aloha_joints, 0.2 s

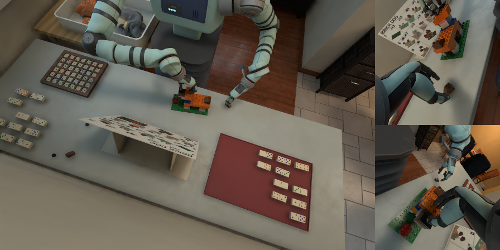R joints 70 23 -73 110 89 -76 20, 304 91 874, 2 -12 -99, -16 98 -13, 29, tips 12 18 105, 17 60 105, 3 61 105. L joints -35 30 11 136 71 -69 -10, 234 314 788, 3 -2 -100, -87 49 -3, 25, tips 13 -14 104, 12 -65 105, 5 -37 62. Torso joints 249. Base. Camera 777 199 1597, -39 -6 -92, -30 95 6
[-0.618, 0.525, 0.198, 2.374, 1.241, -1.207, -0.173, 0.31, 0.013, -0.014, 0.104, 0.012, -0.065, 0.105, 0.005, -0.037, 0.062, 1.229, 0.404, -1.271, 1.924, 1.549, -1.325, 0.343, 0.36, 0.012, 0.018, 0.105, 0.017, 0.060, 0.105, 0.003, 0.061, 0.105, 0.249, 0.000, 0.000, 0.000]

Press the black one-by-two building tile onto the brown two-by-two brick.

[-0.616, 0.525, 0.198, 2.373, 1.241, -1.208, -0.172, 0.30, 0.012, -0.013, 0.104, 0.012, -0.065, 0.105, 0.005, -0.037, 0.062, 1.211, 0.407, -1.270, 1.920, 1.534, -1.310, 0.324, 0.37, 0.013, 0.018, 0.105, 0.017, 0.061, 0.106, 0.003, 0.061, 0.105, 0.249, 0.000, 0.000, 0.000]
